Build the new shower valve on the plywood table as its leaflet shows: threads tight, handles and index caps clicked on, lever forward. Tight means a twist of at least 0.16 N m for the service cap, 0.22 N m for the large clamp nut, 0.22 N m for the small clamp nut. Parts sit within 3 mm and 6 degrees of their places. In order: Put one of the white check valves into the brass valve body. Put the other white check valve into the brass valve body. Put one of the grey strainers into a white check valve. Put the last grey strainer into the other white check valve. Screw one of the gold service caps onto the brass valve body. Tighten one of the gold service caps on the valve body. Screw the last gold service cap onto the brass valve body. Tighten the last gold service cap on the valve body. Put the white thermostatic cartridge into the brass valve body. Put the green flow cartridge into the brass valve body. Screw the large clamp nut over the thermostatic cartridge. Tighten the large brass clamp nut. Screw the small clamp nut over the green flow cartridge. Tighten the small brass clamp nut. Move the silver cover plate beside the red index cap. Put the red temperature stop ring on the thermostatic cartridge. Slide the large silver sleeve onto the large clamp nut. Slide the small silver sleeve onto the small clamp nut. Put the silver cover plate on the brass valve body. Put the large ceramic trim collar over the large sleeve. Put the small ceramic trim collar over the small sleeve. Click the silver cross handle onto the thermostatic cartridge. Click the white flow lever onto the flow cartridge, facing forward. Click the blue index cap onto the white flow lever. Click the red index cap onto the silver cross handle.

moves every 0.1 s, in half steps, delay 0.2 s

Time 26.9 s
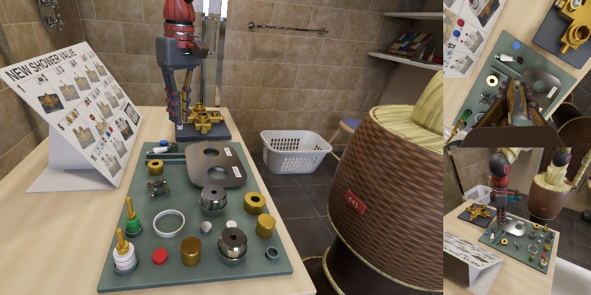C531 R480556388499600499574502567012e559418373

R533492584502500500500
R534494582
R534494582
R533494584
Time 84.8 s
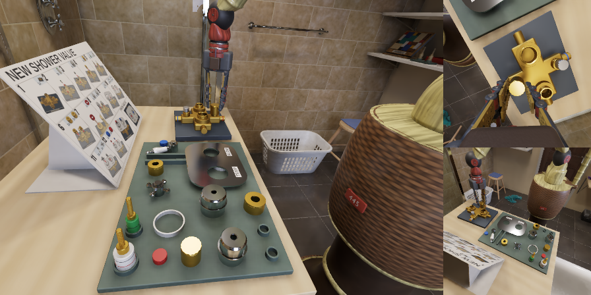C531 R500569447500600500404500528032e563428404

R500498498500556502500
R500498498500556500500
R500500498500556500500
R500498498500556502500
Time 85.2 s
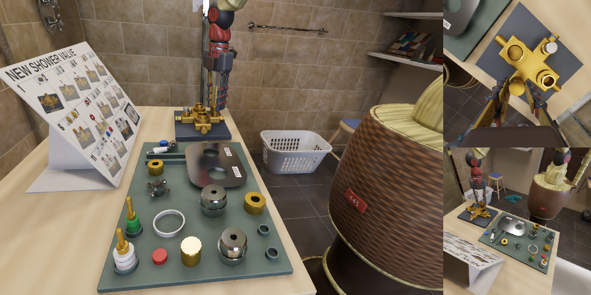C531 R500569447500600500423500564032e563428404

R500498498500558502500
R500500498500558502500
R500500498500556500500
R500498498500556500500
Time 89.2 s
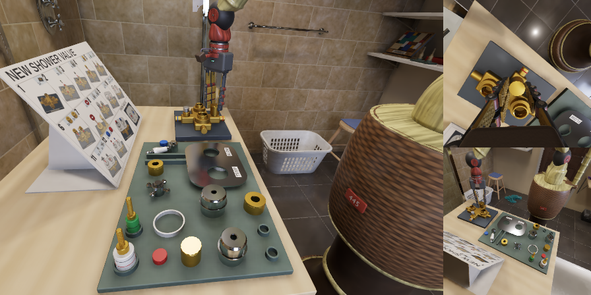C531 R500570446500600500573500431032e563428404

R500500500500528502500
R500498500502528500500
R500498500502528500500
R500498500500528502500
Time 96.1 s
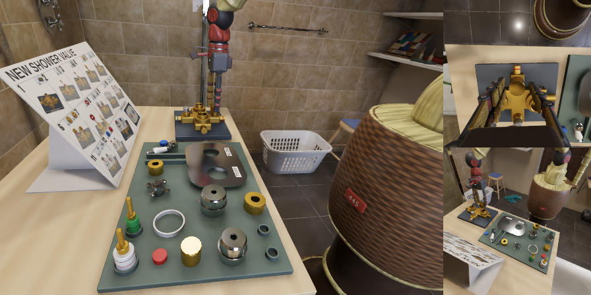C531 R500570446501600500533500406050e563428404

R502496499500440500500
R502496499500440500500
R502498499500438500500
R502496499500438500500
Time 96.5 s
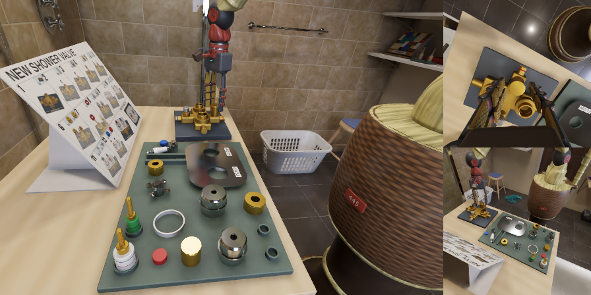C531 R500570446500600500571500430050e563428404

R502496499502438500500
R502496500502438500500
R504496499500438500500
R502496499500440500500
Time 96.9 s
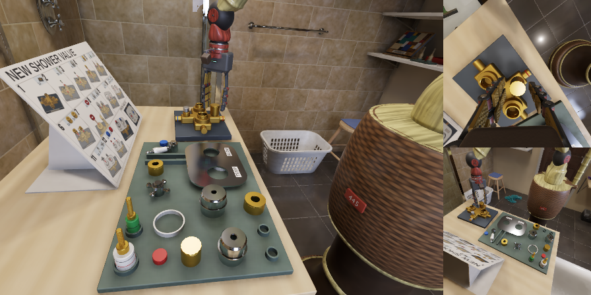C531 R500570446500600501593500464050e563428403

R502496499500440500500
R502496499500438500500
R502496499500438500500
R502496499500438500500
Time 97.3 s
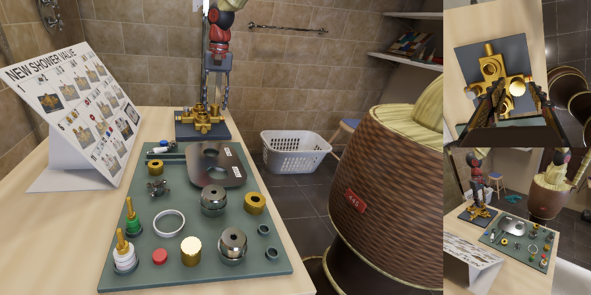C531 R500570446500600501600500510050e563428403

R502496499500438500500
R502496499500440500500
R502496499500440500500
R502496499500438500500
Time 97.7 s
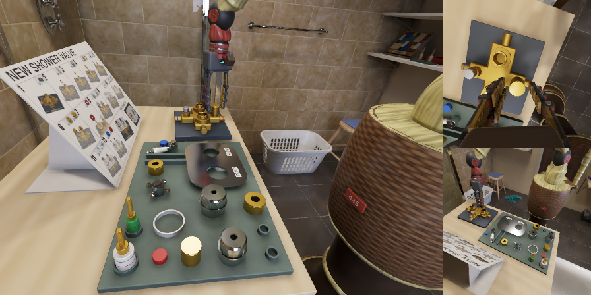C531 R500570446500600500581500558050e563428403

R500496498500438500500
R500498498500438500500
R503498497500438500500
R502496499500448500500
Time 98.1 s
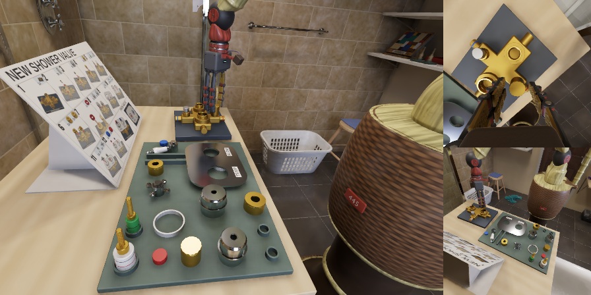C531 R500570446500600500551500586050e563428404

R502494499500472500500
hold
hold
hold
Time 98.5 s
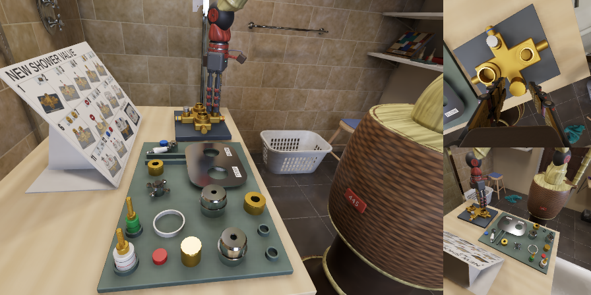C531 R500570446500600500523500597050e563428404

R502496500
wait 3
R502496499500500502460
R502496499500500502460
R502496499500500500460
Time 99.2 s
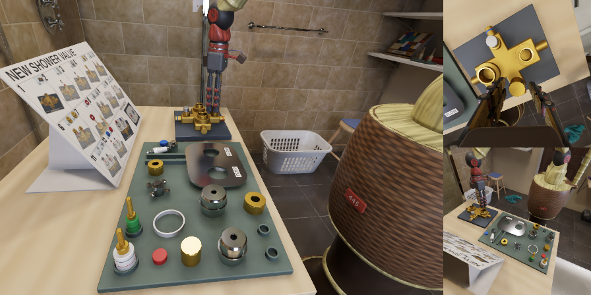C531 R500570447500600500524500597050e563428404

hold
hold
R502498499502500500460
R502496499502500500464
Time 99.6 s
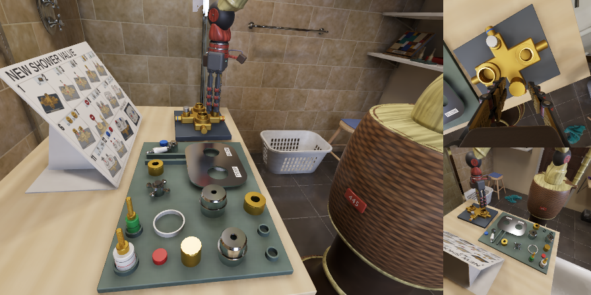C531 R500570446500600500524500597044e563428404

hold
hold
hold
hold
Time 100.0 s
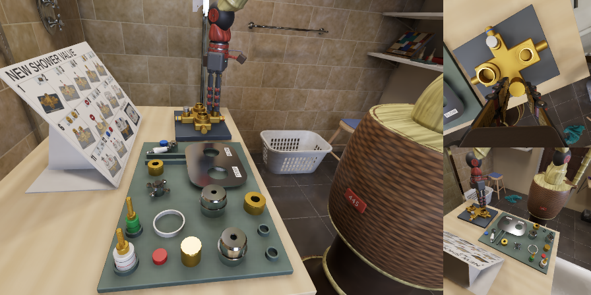C531 R500570447500600500524500597032e563428404

hold
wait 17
R502496499500504500500
R502496499500516500500
R502496499500528500500
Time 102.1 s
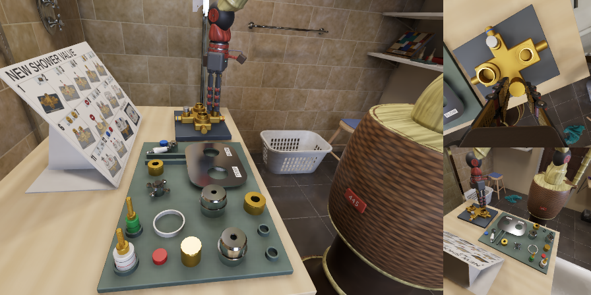C531 R500570447500600500524500597032e563428403

R502496499500532500500
R502496499500530500500
R503496497500530500500
R503496497500532500500
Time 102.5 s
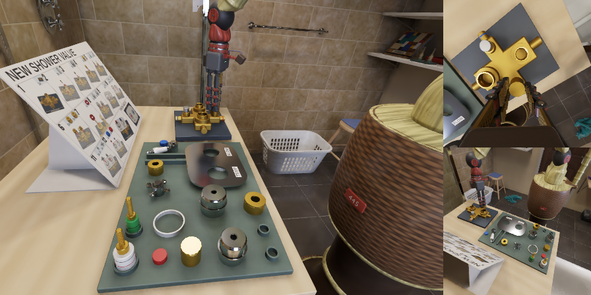C531 R500570447500600500540500592032e563428404

R502496499500532500500
R502496499500530500500
R502496499500530502500
R502496499500530502500
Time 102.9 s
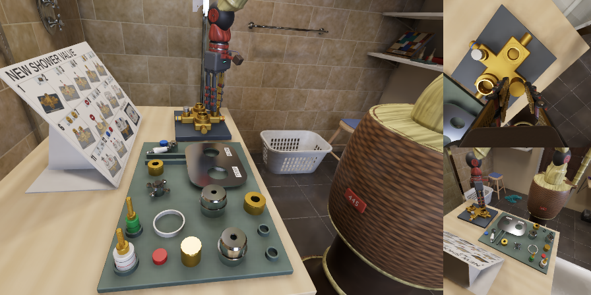C531 R500570447500600500560500580032e563428403

R502496499500532500500
R503496497500532500500
R502496499500530500500
R502496499500530500500
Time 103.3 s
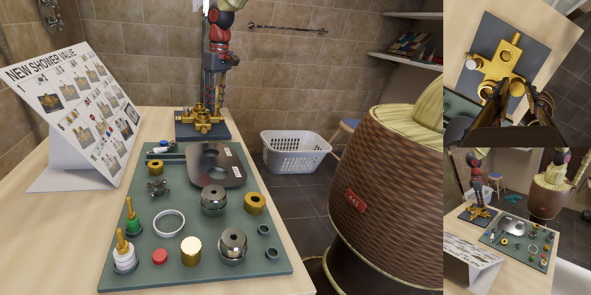C531 R500570447500600501579500562032e563428403

R502496499500530502500
R502496499500530500500
R502496499500532500500
R503496497500526502500
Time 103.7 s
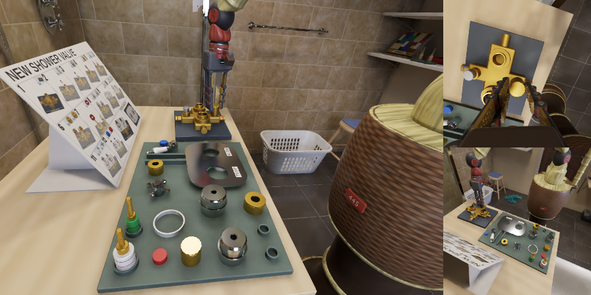C531 R500570447500600501591500542032e563428403

R502496499500514500500
hold
hold
R502496499500502500500
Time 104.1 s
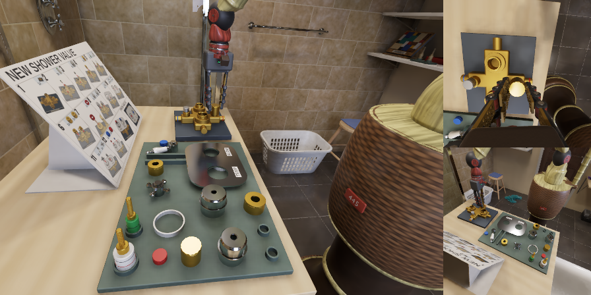C531 R500570447500600501596500528032e563428403

R503496497500522502500
R503496497500550502500
R503496497500564500500
R502496499500568502500
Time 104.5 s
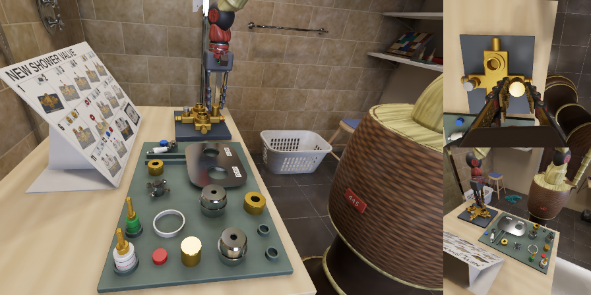C531 R500570447500600501599500516032e563428403

R504496499500568502500
R502496499500568500500
R502496499500568502500
R502496499500568502500
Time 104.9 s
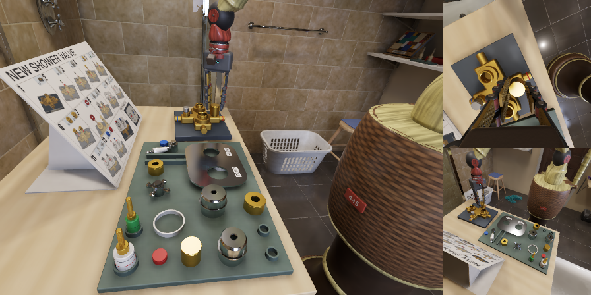C531 R500570447500600501596500472032e563428403

R502496499500568500500
R503496497500568500500
R503496497500568500500
R503496497500568500500
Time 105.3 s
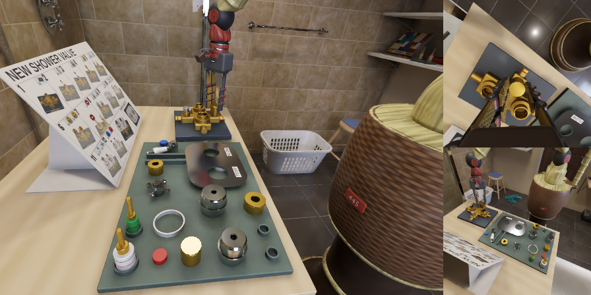C531 R500570447500600500570500429032e563428404

R502496499500568500500
R502496499500568500500
R502496499500568500500
R502496499500546500500
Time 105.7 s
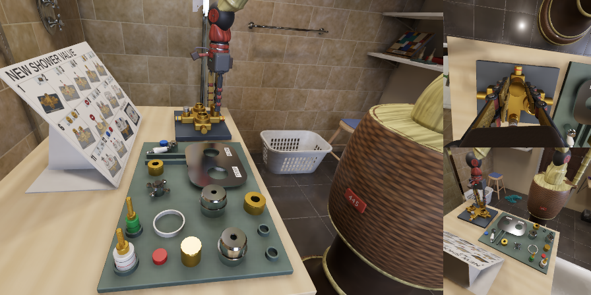C531 R500570446500600500520500402032e563428404

R502496499502518500500
hold
hold
R502496499500500500518
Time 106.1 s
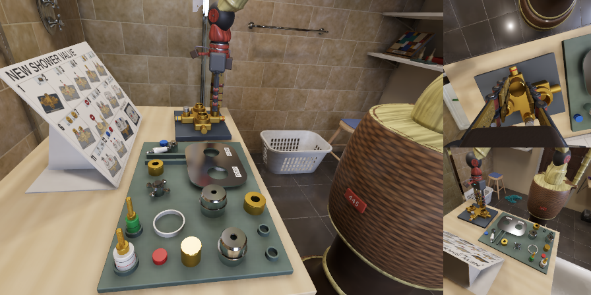C531 R500570446500600500493500400032e563428404

hold
hold
hold
hold
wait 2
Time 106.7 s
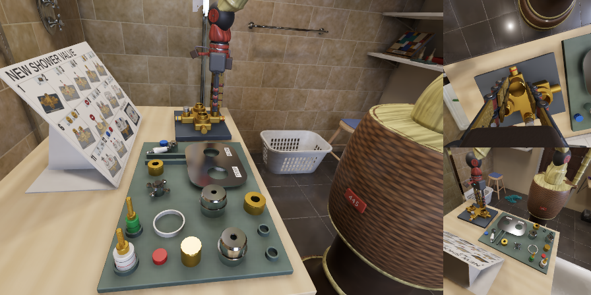C531 R500570446500600500493500400043e563428404

hold
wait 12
R502496499500490500500
R502496499500466500500
R500496498500446500500
